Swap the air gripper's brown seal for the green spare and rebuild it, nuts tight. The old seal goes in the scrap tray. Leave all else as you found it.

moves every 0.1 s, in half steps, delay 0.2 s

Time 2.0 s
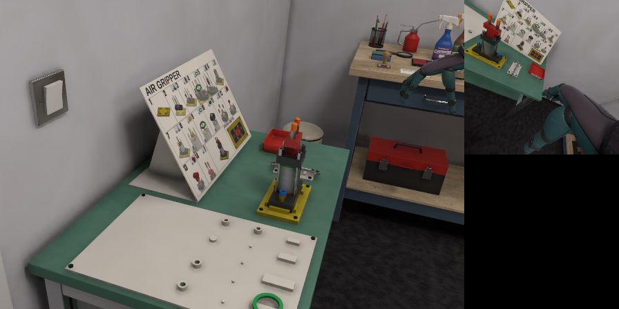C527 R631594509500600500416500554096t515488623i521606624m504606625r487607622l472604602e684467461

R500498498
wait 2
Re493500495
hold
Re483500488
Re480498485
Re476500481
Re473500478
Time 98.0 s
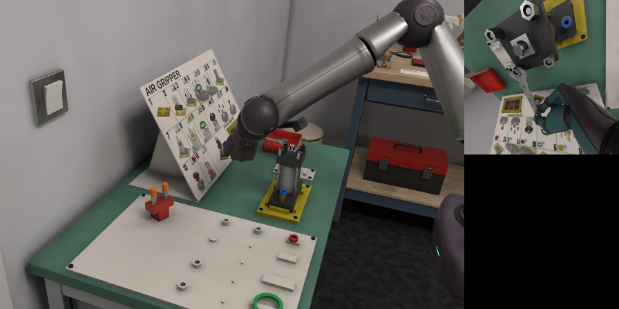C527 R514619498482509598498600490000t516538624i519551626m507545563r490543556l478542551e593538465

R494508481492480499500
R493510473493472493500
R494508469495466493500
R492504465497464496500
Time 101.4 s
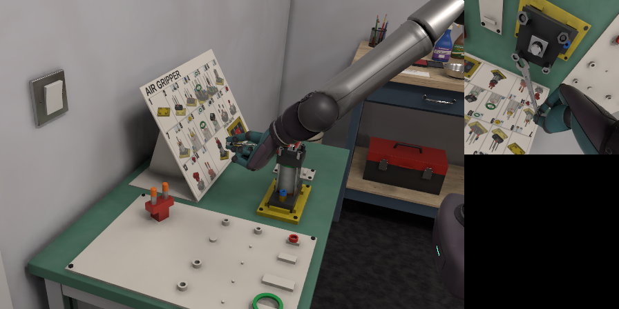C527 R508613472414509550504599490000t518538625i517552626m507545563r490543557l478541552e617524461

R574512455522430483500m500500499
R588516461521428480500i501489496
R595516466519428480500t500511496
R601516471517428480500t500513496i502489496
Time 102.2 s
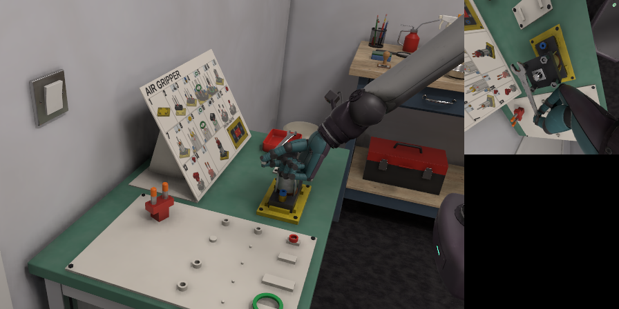C527 R532617457404522480518596521000t517536625i517550625m507545563r490543556l479542551e637515440

R643498516489428472500
R632490521478430481500
R618482525467434490500
R603476531456440498500
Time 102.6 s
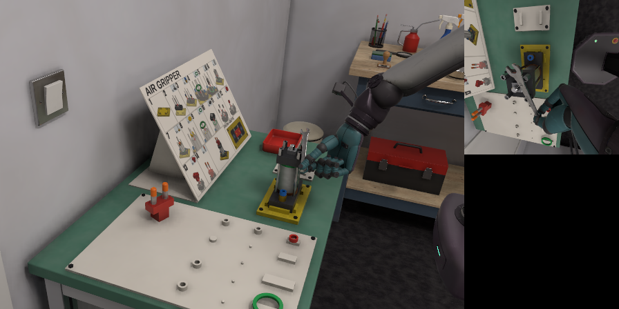C527 R554618457423534445522594526000t517536625i517550625m507545563r490543556l479542551e640515435

R594478538451444504500
R590498554455452508500e477530632
R585524573464460512500t499515495
R577558595476472517500
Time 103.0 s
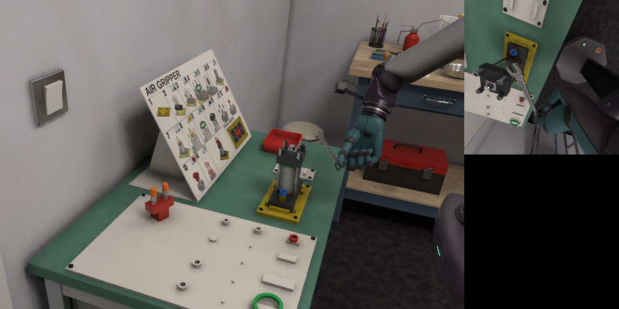C527 R572614460447519418518598511000t517536625i517550625m507545563r490543556l479542551e638517450

R567586607487484521500
R557600606493492521500t499513496i501491497
R546602595497496520500t500514495i502490496
R529598570t500515495i502489496
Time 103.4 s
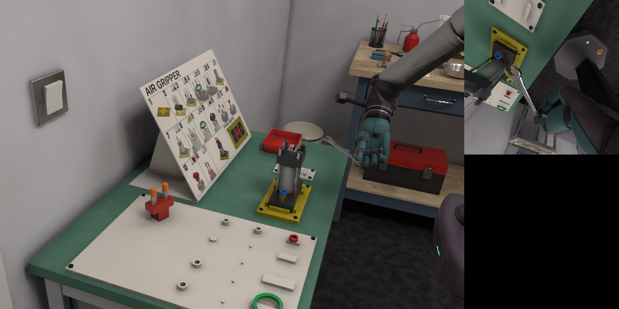C527 R584622474459503409507600500000t516536625i517550625m507545563r490543556l479542551e636527474

R512592546
R499578524i502487495
R495566511
R496542503502500500500
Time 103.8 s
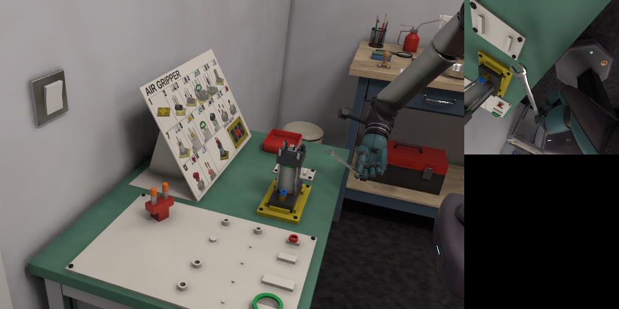C527 R589638486460499408500600499000t516538624i517551626m507545563r490543556l479542551e636538490

Rt500511496i501489496
R498508498t499507498i499493498
Rt499506498i499494498m500500501r499500501l500499501
R500500498m500500502
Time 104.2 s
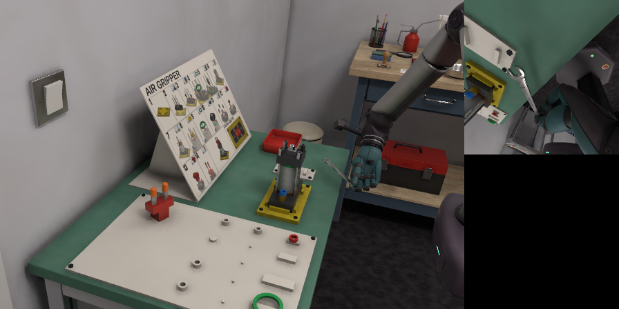C527 R588644487460499408500600499000t516538624i518552626m507545563r490543556l479542551e635542493

Rt500507498m500499503r500500502l500499502
hold
hold
hold
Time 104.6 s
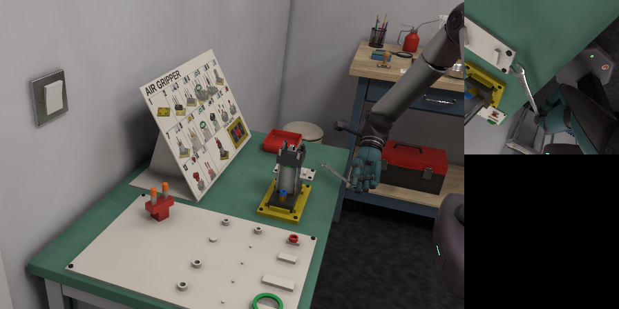C527 R588645487460500408500600500000t515537624i517552626m507544565r490543558l478541552e635542493

hold
R501498496
hold
hold
R500500498
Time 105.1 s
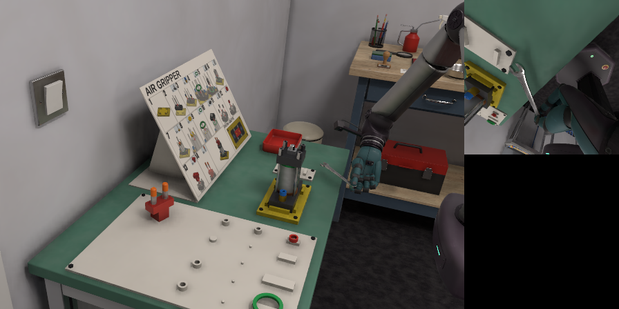C527 R588645487460500408500600500000t515537624i517552626m507544566r490543558l478541553e635542493

Re508502503
hold
hold
R500512498500504500500
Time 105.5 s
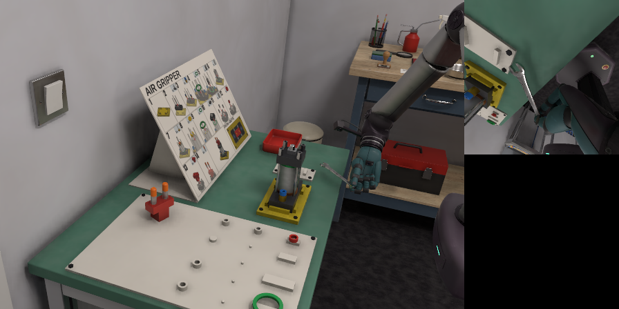C527 R588645486460500408500600500000t515537624i517552626m507544566r490543558l478541553e636542493

R500524500500508502500
R502530500500508502500
R502528500502506500500
R502524498502504500500
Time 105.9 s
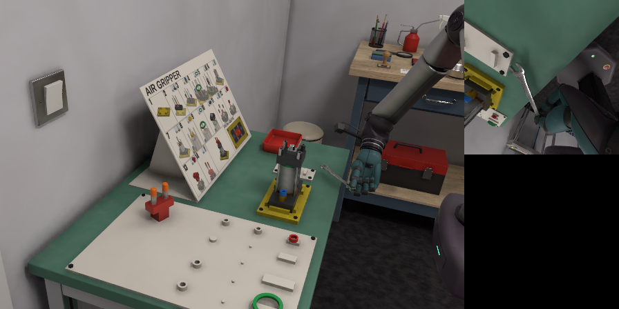C527 R587648487457499410500600499000t515537624i517552626m507544566r490543558l478541553e636544495

R500520498
R500514498
hold
hold
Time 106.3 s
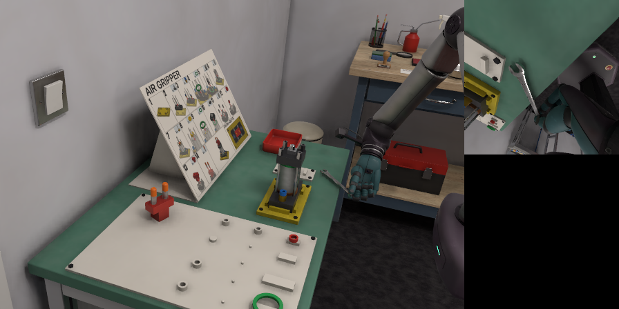C527 R587651487456500410500600500000t515537624i517552626m507544566r490543558l478541553e636546497

R502500498
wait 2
Rt500504499i501497499
Rt501500500i500501500
Rt500498500i500502500
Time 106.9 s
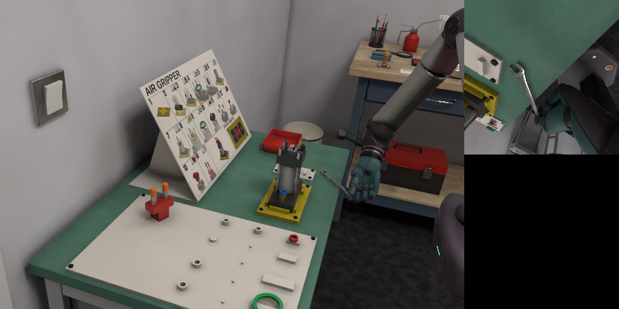C527 R587652487456500410500600500000t515537625i517552626m507544566r490543558l478541553e636546497

Rt500496500i499504500
Rt499491499i498515500m500500502r500499502l500500501
Rt499490499i497520500m500500505r500500503l500499504
Rt499494499i498516499m500500506r500498506
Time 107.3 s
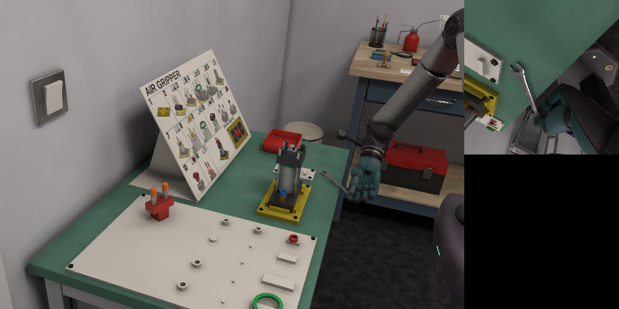C527 R587652487456500410500600500002t516532625i516555626m507544566r490542559l478541553e636546497

Rt500501500i500504499m500500505l500500503
Ri500497500m500499503l500500502
Rm499500502r500500502
Ri500497500m499500502
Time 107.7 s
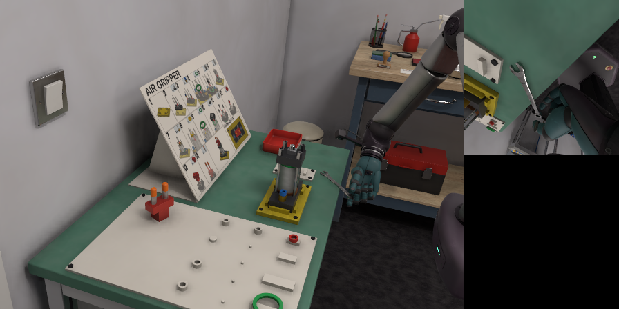C527 R587652487456500410500600500013t515528624i515567625m507543572r490540564l478540557e636546497

Rr500500501l501500501
Rm500500501
hold
Rl500499501
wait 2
R515500492
R530498484500500498500
R539490481507500495500
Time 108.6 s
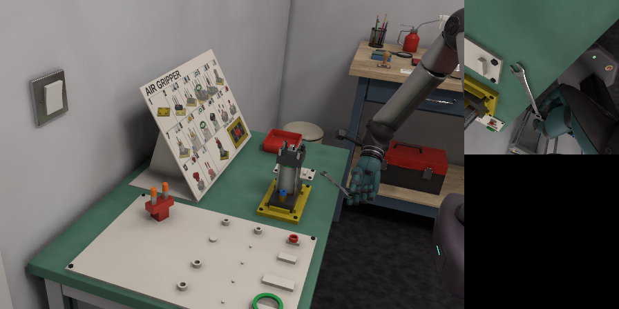C527 R588652487456500410500600500010t515529624i515565626m506543574r490540566l478539559e637546497

R537478481517500490500
R526460485534500484500
R518444488549500476500
R507430491560500469500
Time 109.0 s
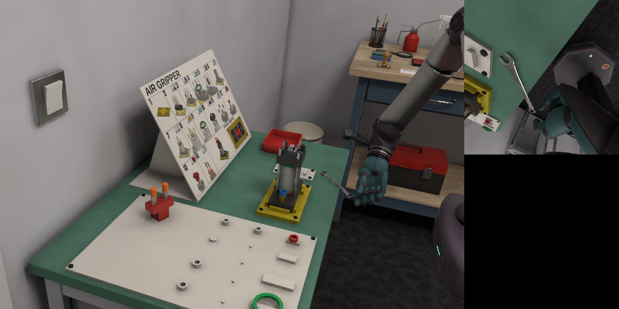C527 R593650484456506411503600505010t515529624i515565626m506543574r490540566l478539559e638539490

R501424492567500466500
R495428495567508464500
R490436497567516462500
R484442498566524460500
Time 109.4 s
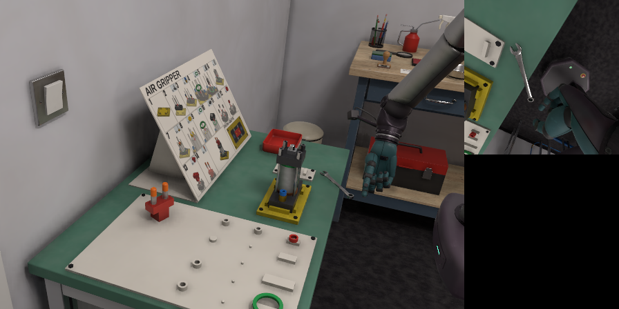C527 R594641483460541418519591536010t515529624i515565626m506543574r490540566l478539559e635521463

R482448500564526460500
R480452499559526463500
R480458501553524466500
R482466502544518475500
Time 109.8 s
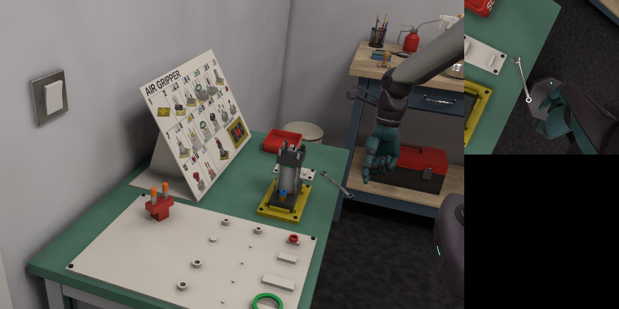C527 R592634484465575444543566561010t515529624i515565626m506543574r490540566l478539559e637515439

R486476502533514482500
R492486501520508488500
hold
R500498502504502499500
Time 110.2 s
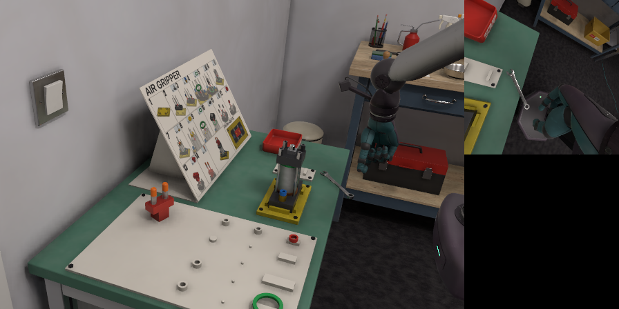C527 R590629485472590466558544569010t515529624i515565626m506543574r490540566l478539559e639515433

hold
hold
hold
hold
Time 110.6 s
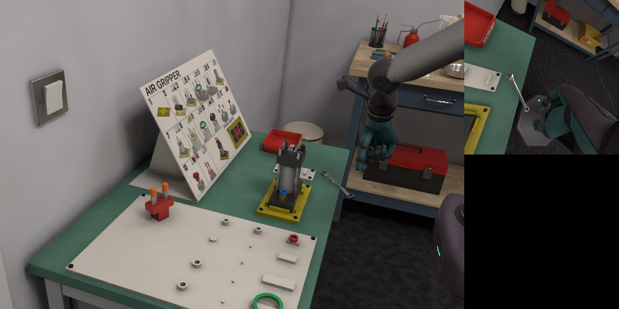C527 R589629485473591469559541569010t515529624i515565626m506543574r490540566l478539559e640515433

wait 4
Rt500499500i500502500m500500501
Rt499490502i500512502m499501511
Rt499476502i503526502m499512533
Rt500466500i507535499m499542547
Rt501468497i505527497m500555539
Ri506517496m501547518
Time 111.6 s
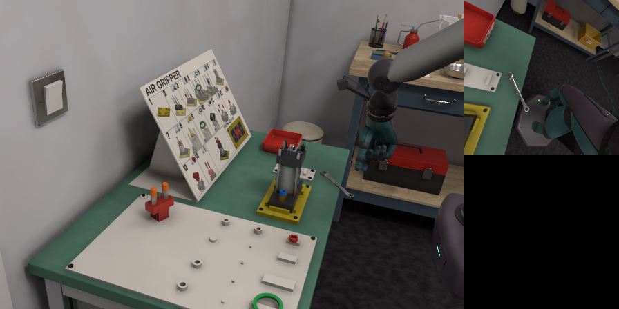C527 R589629485473591469559541569036t514514626i516583628m505547596r490540566l478539559e640515433

Ri503507498m501528503
Rm501513499
hold
hold
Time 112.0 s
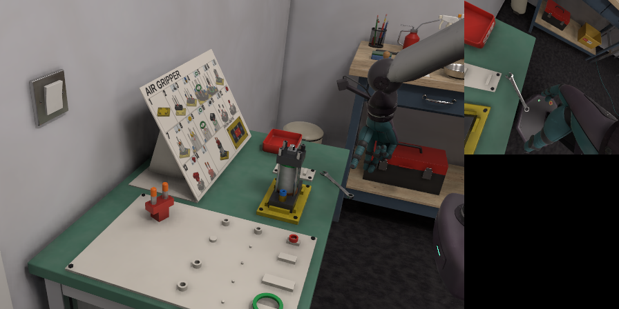C527 R589629485473591469559541569096t515489623i523606624m506602625r490540566l478539559e640515433

R488486498505506495500t500504501i500497501m500497500
R472470494510512487500t500516501i500484501m500487500
R449446489517522478500m500487500
R429426485524532469500t499513500i500488500m500487500
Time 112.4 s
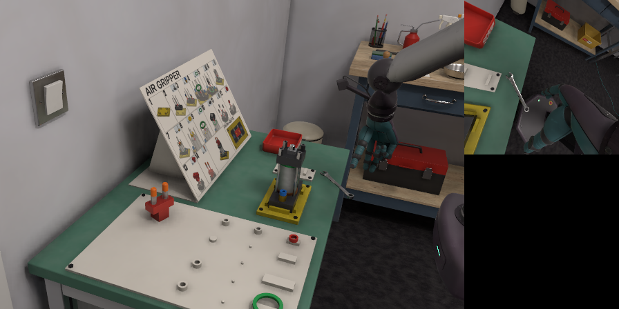C527 R589628485474592470561539569096t516490624i523605625m506604625r490540566l478539559e639515433

R408408480531542462500t499512500i500489500m500487501
R392400476534550458500t500514500i500487500m500488500
R382414475529564463500t500514500i500488500m500488500e376532583
R382438477520580470500t500511500i500488500m500488500
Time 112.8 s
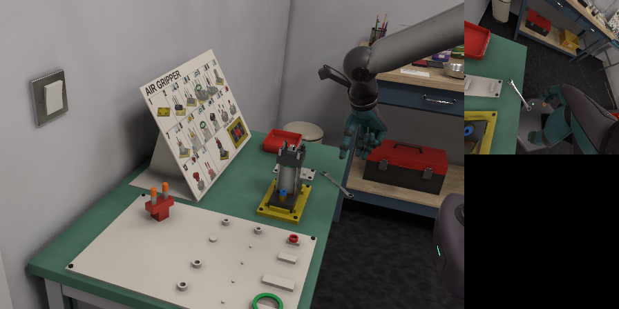C527 R578616484487598486577519560063t515509624i523586625m506587625r490540566l478539559e631516440

R388466480510588481500t500509500i500488500m500488500
R399486483505588491500t500509500i500488500m500488500
R421498488501574496500t500509500i500489500m500488500e402550528
R443502491500558498500t500508500i500495500m500495500e427538507
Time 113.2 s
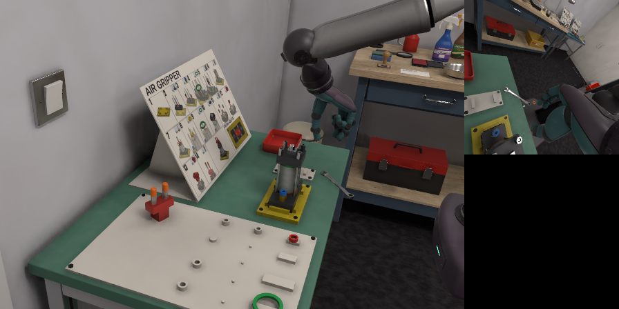C527 R560607481499600499597501524034t515523625i523570625m506572625r490540566l478539559e610523452

R467502494500536500500t500504500i500496500m500495500e454524496
Rt500500499i500499500m500499500
R494500499t500504498i500496499m500496499r500500499l501500499
Rt500499500i500499500m500499500r500500501l501500500
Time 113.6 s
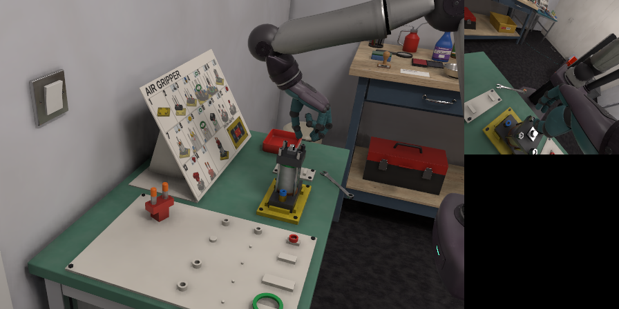C527 R550607479501600500600499494017t515531625i523562626m506563625r490540566l478539559e601528453

Rt500504499i500498499m500498499r500500499
Rt501508499i500497499m500497499r500500497l500501498
Rt501512497i499495498m500495498l500500497
Rr500500497
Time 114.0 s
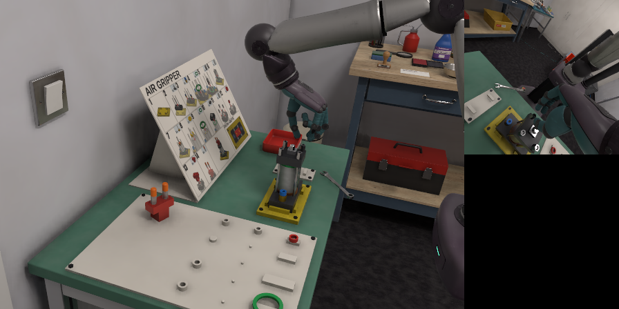C527 R550607479501600500600499492013t515532624i523560625m506561625r490540566l479539559e601528453

Rt499494502i501504501m500503501r500500502l500500502
Rr500500502l500500502
Ri501505502m500504502
Rr500500502l500500501
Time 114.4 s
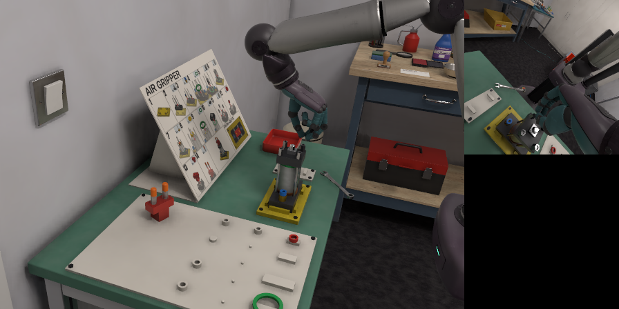C527 R550607479501600500600499492005t515538623i523558624m506559624r490540564l479539558e601528453

hold
hold
R504514501e493500493
R504528501e488502486
R504536499500500502500e484504484
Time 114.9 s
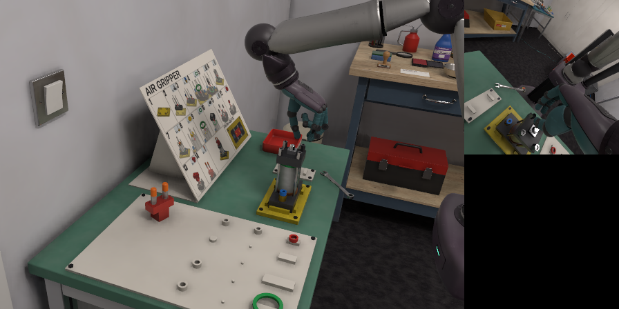C527 R550607479501600500600499492014t515533624i524561626m506561625r490540566l479539559e601528453

R502532500e486504486
R502522500
hold
hold
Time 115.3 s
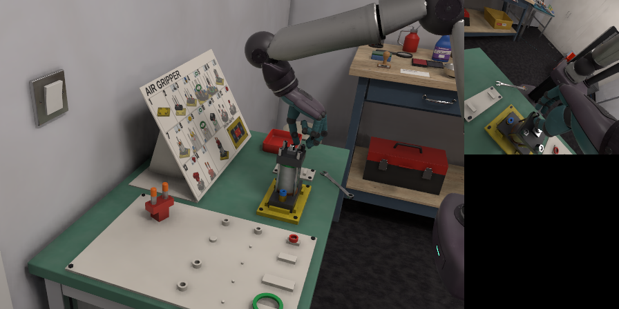C527 R550612479500600500600500492014t515532624i524561626m506561625r490540566l479539559e598529450

hold
hold
Rt500506500i500494500m500495500
hold
Ri500494500m500495500
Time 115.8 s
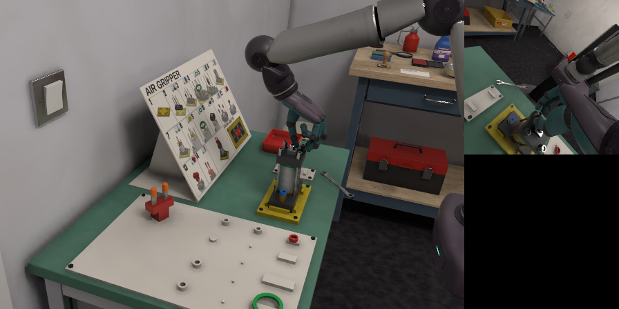C527 R550613479500600500600500492013t515533625i524560626m506561626r490540566l479539559e598529450

Rt500505500i500493500m500494500
Rt500500499i500499500
Rt500502499i499497499m500499499
Rt501507498i498496498m500498498r500500499l500500499
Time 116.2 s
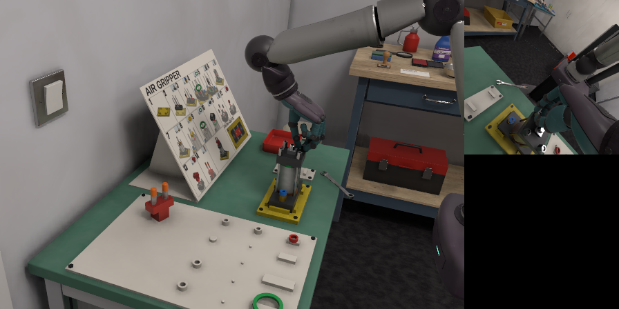C527 R550613479500600500600500492003t515538625i525555627m506555626r490540566l479539559e598529450

Rt501512496i499495497m500497497r500500497l500500497
R502498498500492500500t502513495i499495497m500495497l501500497
R502498498500452500500t501511496i499496497m500496498r500500497
R502498498500406500500t501508497i499498498r500500497l501501498
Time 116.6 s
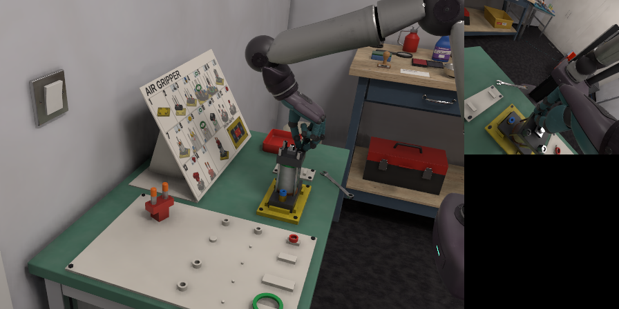C527 R550613479500600500600500493000t515538624i524552626m506555625r491540564l479539557e598529450

R502498498500372500500t501508498m500497499l500500498
R502498498500356500500i499496498r500500497l500500498
R502498498502350498500t498508498i499494498r499500497l500500498
R502498498502346500500i498493498l500501498
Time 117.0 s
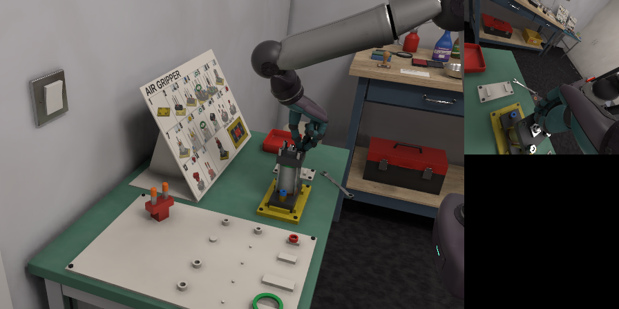C527 R550613479499600499587501549000t518539624i524555626m506554625r491540561l479540555e605524445

R502498500502348500500t496508497r500501497l500501498
R504498501502350500500t494508497i498492497m500497498r500501498l500501498
R504498499502362498500t490507497i498491496
R504498499502376498500t487505498r500501499l500501499
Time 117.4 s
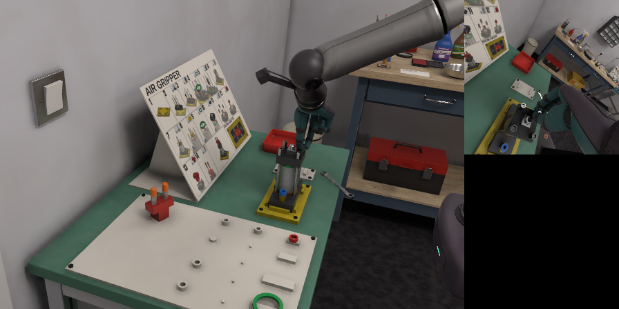C527 R550613479499600499523501597000t524543623i524555626m506552624r490541558l478541552e622517439

R502498500502394500500t494509497i498493498m500498499
R502498500502410502500
R502498502502422502500t500511496i499496499m500495498r499501499
R502498502500432502500
